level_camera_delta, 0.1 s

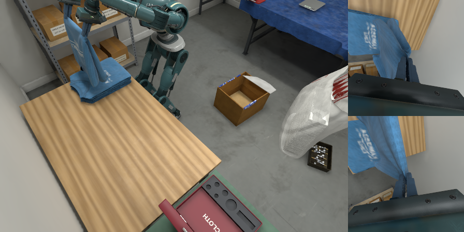R -589 631 1167, -35 88 -32, -66 -47 -58, 6. L -450 632 1001, -47 87 -18, -66 -48 -58, 4. Base. Camera 1871, 0 80 60, 100 0 0

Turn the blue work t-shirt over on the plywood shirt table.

R500500500500500500501 L500500500500500500496 B502495503
